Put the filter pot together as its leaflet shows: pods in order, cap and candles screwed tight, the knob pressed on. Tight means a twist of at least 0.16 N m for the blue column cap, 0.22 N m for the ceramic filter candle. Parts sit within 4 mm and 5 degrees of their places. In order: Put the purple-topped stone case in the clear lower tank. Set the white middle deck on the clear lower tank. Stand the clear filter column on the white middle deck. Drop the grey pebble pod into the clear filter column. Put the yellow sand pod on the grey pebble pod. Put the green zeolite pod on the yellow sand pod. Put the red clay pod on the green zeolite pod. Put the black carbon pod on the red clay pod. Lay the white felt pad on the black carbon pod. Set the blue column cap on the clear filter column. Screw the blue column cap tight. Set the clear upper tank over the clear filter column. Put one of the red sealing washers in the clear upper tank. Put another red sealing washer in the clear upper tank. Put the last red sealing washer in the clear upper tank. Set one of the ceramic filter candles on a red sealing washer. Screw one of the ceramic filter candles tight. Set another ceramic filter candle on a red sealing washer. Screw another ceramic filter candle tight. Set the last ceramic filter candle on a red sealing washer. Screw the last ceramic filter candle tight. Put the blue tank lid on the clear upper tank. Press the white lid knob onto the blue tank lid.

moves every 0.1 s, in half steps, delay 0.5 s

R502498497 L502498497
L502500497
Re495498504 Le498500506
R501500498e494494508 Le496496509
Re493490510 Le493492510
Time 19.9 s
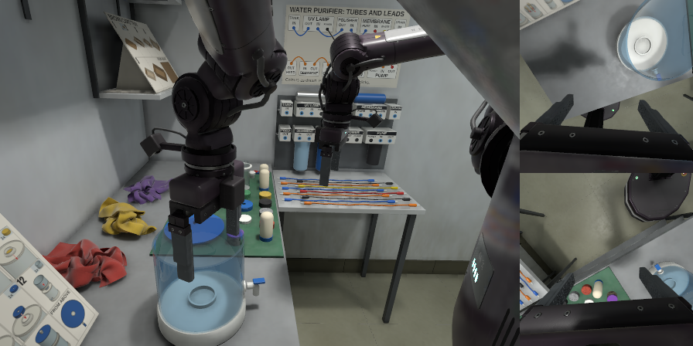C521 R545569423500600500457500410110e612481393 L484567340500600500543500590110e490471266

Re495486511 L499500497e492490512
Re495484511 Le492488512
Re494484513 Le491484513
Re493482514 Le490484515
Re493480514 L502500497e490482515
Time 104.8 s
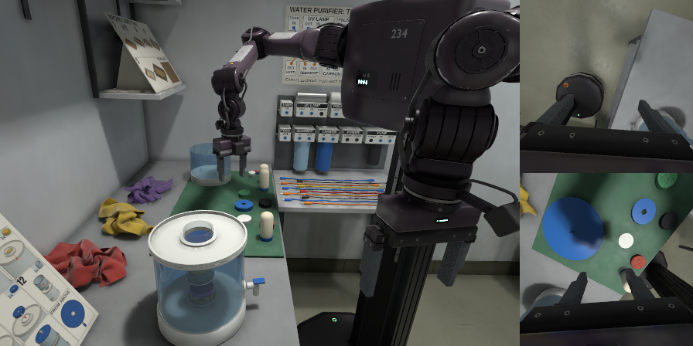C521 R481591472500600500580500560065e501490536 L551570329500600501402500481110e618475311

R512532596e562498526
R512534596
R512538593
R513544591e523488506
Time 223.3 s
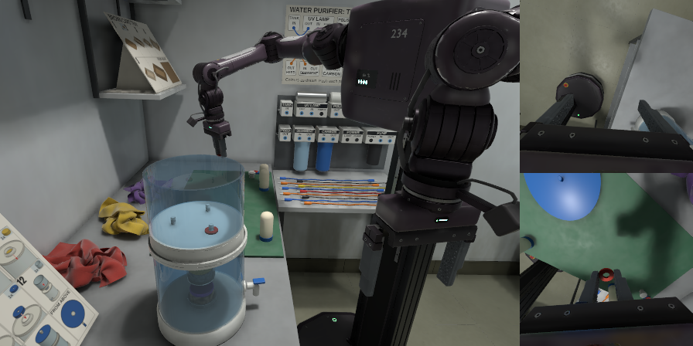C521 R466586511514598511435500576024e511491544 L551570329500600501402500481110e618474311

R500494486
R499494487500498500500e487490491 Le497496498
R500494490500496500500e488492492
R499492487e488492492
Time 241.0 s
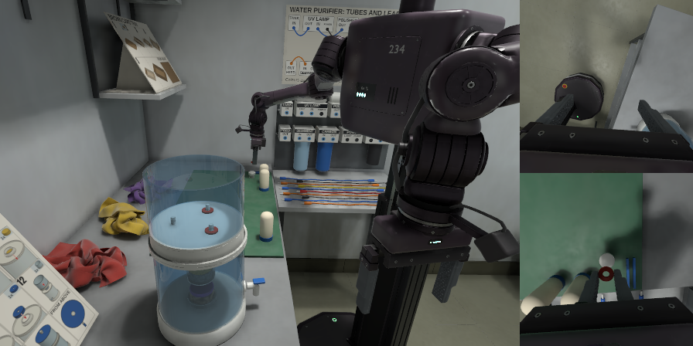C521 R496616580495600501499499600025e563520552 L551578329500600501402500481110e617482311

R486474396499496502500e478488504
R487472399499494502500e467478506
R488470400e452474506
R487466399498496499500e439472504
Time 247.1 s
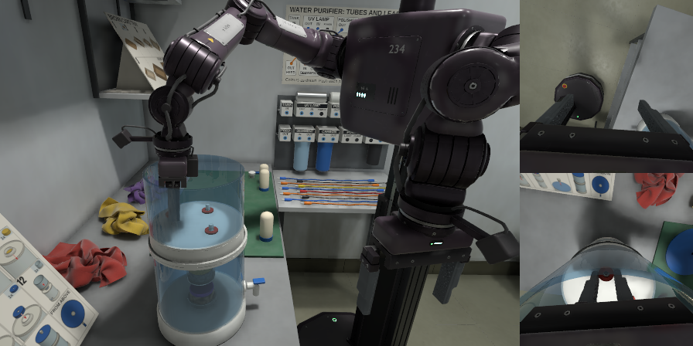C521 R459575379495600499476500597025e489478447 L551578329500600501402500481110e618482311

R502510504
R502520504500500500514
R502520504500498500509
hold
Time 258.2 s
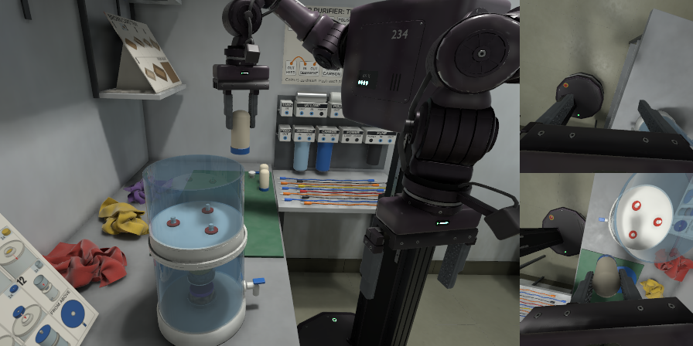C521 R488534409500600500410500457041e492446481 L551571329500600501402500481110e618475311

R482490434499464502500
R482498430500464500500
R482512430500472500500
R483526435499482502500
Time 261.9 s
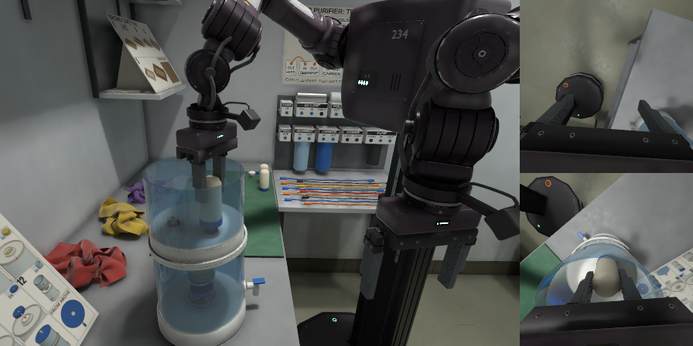C521 R478560373500600499450500413041e495462443 L551571329500600501402500481110e618475311

R499508504
R501510503
R502506504
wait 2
R501502503499532502500
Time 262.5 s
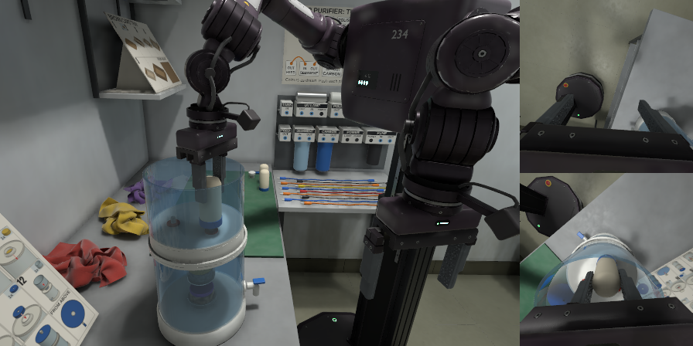C521 R478561373500600500450500413041e494462443 L551571329500600501402500481110e618475311

R501502503500568500500
R502502504500590500500
R502502504500604500500
R502502504500610500500
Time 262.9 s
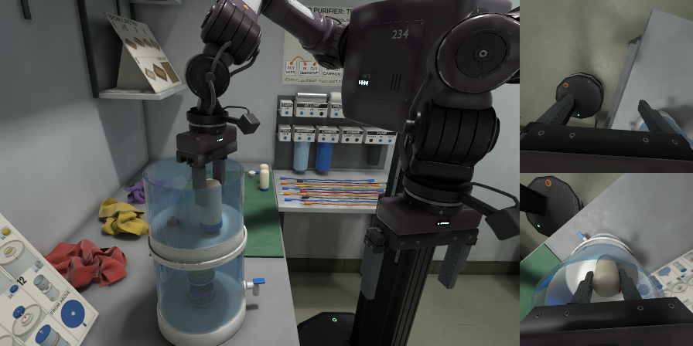C521 R478562373500600500450500413041e494463443 L551571329500600501402500481110e618475311

R502502504500610500500
R502502504500610500500e496520495
R502502504500610500500e502506494
R502502504500610500500e502506494
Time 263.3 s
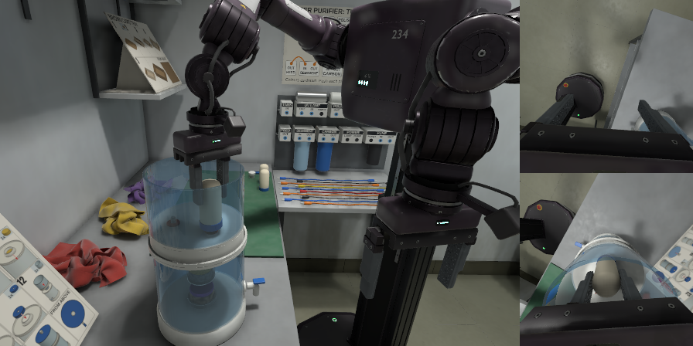C521 R478562373500600500413500450041e492468444 L551571329500600501402500481110e618475311

R503502502500608500500e502508494
R505502503500610500500e504502493
R505502503498610499500e502504494
R505502503498608499500e502504494
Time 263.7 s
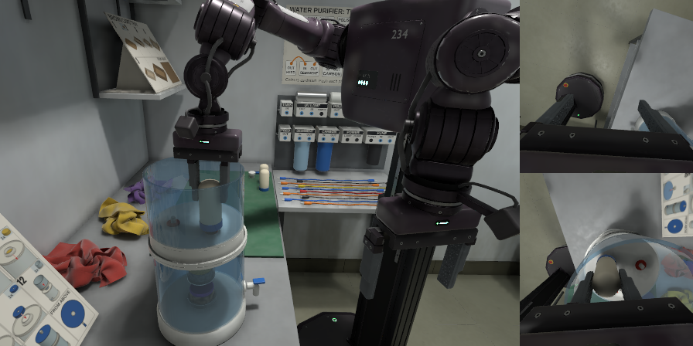C521 R478562373500600500405500531041e490471445 L551571329500600501402500481110e618475311

R505502503498608499500e502504494
R505502503498610499500e501506496
R503502502498610499500e502506494
R503502502498608499500e502504494
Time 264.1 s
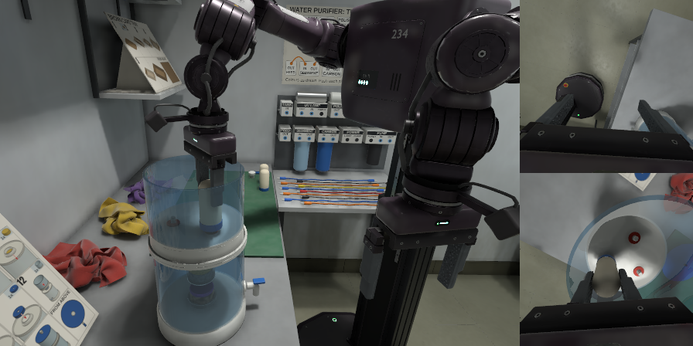C521 R478562373500600500459500591041e490471444 L551571329500600501402500481110e618475311

R503502502498608499500e501506496
R504502501498608499500e501506496
R504502501497610501500e502504494
R504502501497610501500e499506497
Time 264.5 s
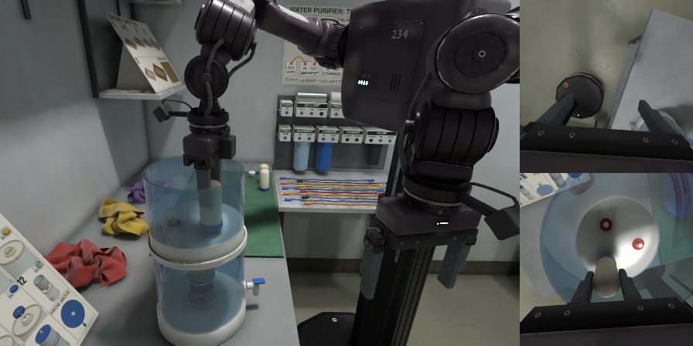C521 R478562373500600500540500592041e490471444 L551571329500600501402500481110e618475311

R503500502497606501500e501504496
R502498504497594501500
R502498504499578502514e502500497
R501498503499546502508
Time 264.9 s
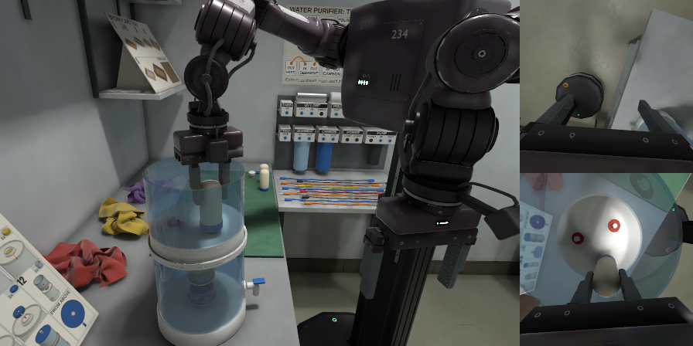C521 R478562373500600500595500532041e490471444 L551571329500600501402500481110e618475311

hold
R501498503499502502500
hold
hold
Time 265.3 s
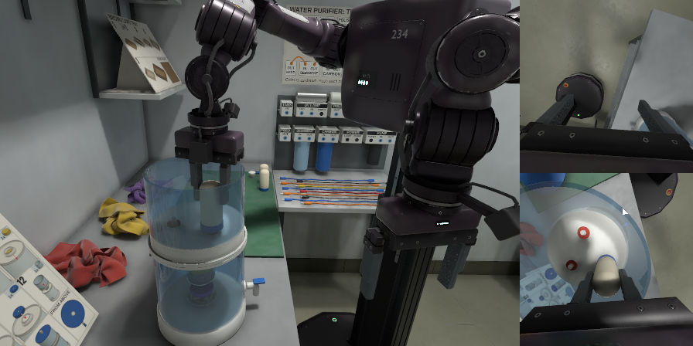C521 R479562373500600500591500458041e490471444 L551571329500600501402500481110e618475311

R501498503498494499500
R501498503500468500500
R501500506500436500500e511482491
R502500504500412500500
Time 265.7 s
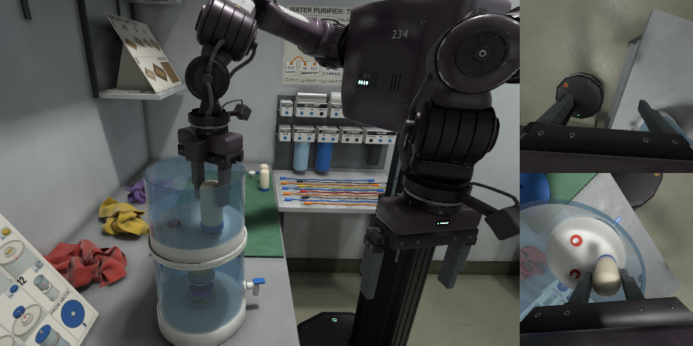C521 R479562373500600500585500447049e490471444 L551571329500600501402500481110e618475311

R501496503499398502500
R502498504500392500500
R501498506500392500500e522472486
R499498504499392502500e518478488
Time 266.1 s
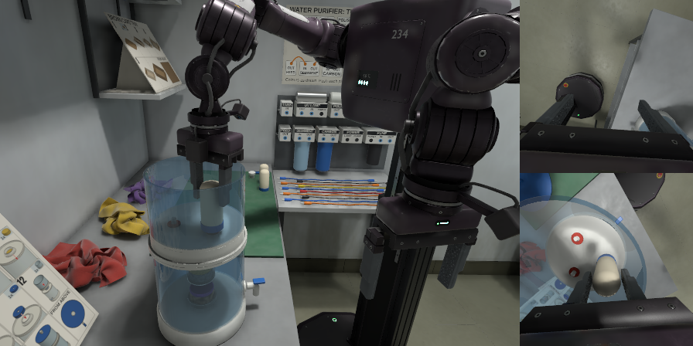C521 R479562373500600500593500462049e491469444 L551571329500600501402500481110e618475311

R502498504499392502500e510492492
R502498504500392500500e506500492
R501498503500392500500e503504492
R501500503500390500500e502504494
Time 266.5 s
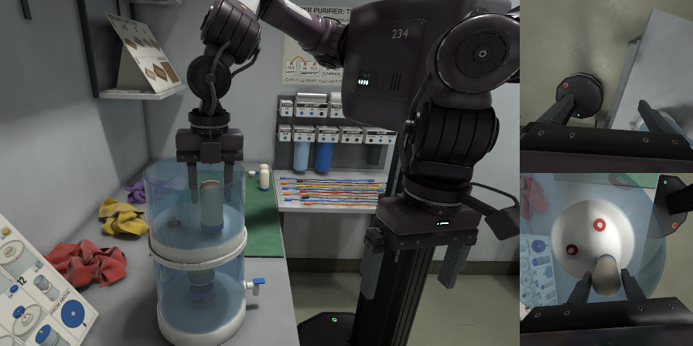C521 R479562373500600500592500538049e494463443 L551571329500600501402500481110e618475311

R502500504500390500500e501506496
R502498504499392502500e502504494
R499498504499392502500e503502495
R499498504500392500500e502504494
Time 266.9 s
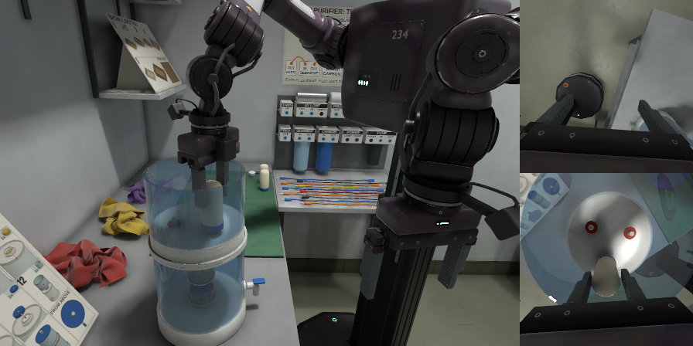C521 R479562373500600500534500594049e496461442 L551571329500600501402500481110e618475311

R502500504500392500500e500508493
R502500504500390500500e502506494
R502498504500390500500e504502493
R501498503500392500500e503504492
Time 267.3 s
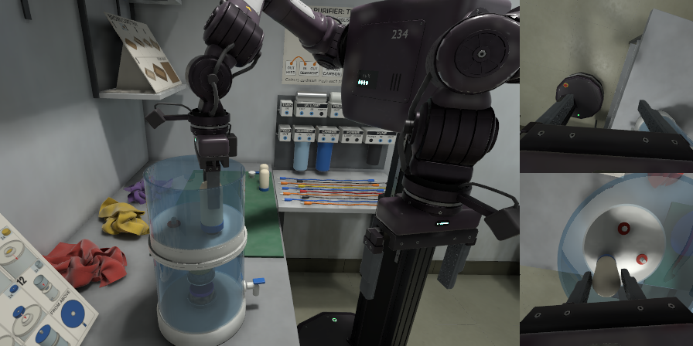C521 R479562373500600500453500588049e496461442 L551571329500600501402500481110e618475311

R501498503499392502500e502504494
R502498504499392502500e501504496
R501498506500394500500e499508494
R501500503500406500500
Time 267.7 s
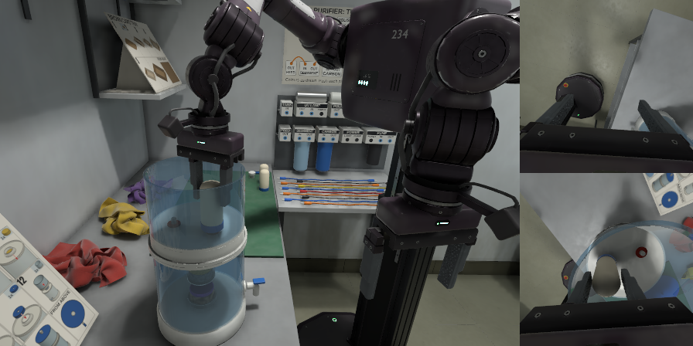C521 R479562373500600500403500524049e496461442 L551571329500600501402500481110e618475311

R501500503500422500460e503506492
R502498504500454500460
R502498504500486500460
hold
